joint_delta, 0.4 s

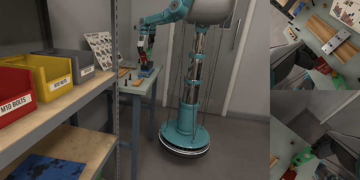R joints 24 4 -40 60 12 -82 126, 408 -108 982, 2 48 -88, -4 -88 -48, 0, tips 16 44 122, 24 48 125, 6 50 125. L joints 24 4 -36 59 12 -79 118, 424 110 987, 1 -53 -85, -4 -85 53, 0, tips 13 -41 123, 20 -52 125, 5 -52 125. Torso joints 658. Base. Camera 81 1425 1210, 26 -89 -37, -96 -29 3

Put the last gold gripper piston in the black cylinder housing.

R500502499503498496501500t503524488i494483491m499484490 L504508485504508499510500t502472485i500517492m500517490
